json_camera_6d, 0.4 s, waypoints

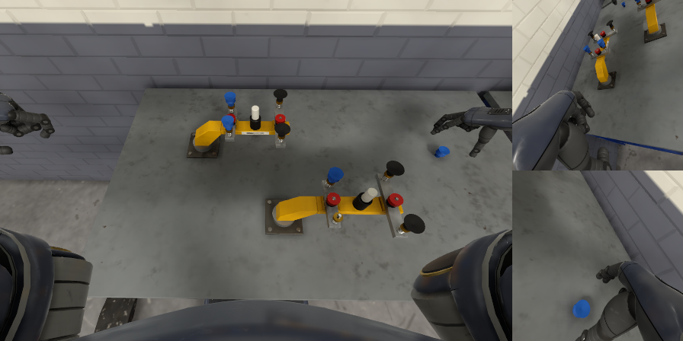R 584 -88 649, 0 50 87, -64 -67 38, 96, tips 15 -10 124, 23 102 125, 6 103 125, -10 40 66, -21 39 59. L -453 -51 442, 0 50 87, -82 49 -29, 33, tips 15 -14 109, 15 -80 110, 6 -43 74, -10 -40 66, -22 -39 59. Base. Head 0 60. Camera 594, 0 -50 -87
{"right": {"position": [0.584, -0.088, 0.649], "rotation": [-0.768, 0.554, -0.321, -0.640, -0.667, 0.382], "gripper": 0.096, "thumb": [0.015, -0.010, 0.124], "index": [0.023, 0.102, 0.125], "middle": [0.006, 0.103, 0.125], "ring": [-0.010, 0.040, 0.066], "little": [-0.021, 0.039, 0.059]}, "left": {"position": [-0.453, -0.051, 0.442], "rotation": [0.569, 0.714, -0.407, -0.822, 0.492, -0.287], "gripper": 0.033, "thumb": [0.015, -0.014, 0.109], "index": [0.015, -0.080, 0.110], "middle": [0.006, -0.043, 0.074], "ring": [-0.010, -0.040, 0.066], "little": [-0.022, -0.039, 0.059]}, "base": [0.000, 0.000, 0.000], "head": [0.000, 1.048]}

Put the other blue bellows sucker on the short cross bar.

{"right": {"position": [0.584, -0.082, 0.658], "rotation": [-0.768, 0.554, -0.322, -0.640, -0.667, 0.382], "gripper": 0.058, "thumb": [0.015, 0.011, 0.124], "index": [0.023, 0.078, 0.125], "middle": [0.006, 0.083, 0.125], "ring": [-0.010, 0.040, 0.065], "little": [-0.021, 0.039, 0.059]}, "left": {"position": [-0.453, -0.052, 0.442], "rotation": [0.569, 0.714, -0.407, -0.822, 0.492, -0.286], "gripper": 0.033, "thumb": [0.015, -0.013, 0.110], "index": [0.015, -0.080, 0.110], "middle": [0.006, -0.043, 0.075], "ring": [-0.010, -0.040, 0.066], "little": [-0.021, -0.039, 0.059]}, "base": [0.000, 0.000, 0.000], "head": [0.001, 1.048]}
